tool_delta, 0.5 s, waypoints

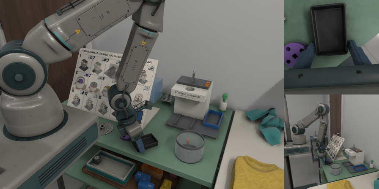R -19 564 662, 25 96 12, 44 0 -90, 66. Base. Camera 582, 0 47 88, 100 0 0

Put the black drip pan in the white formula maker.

R500500500500500500487 B500500500
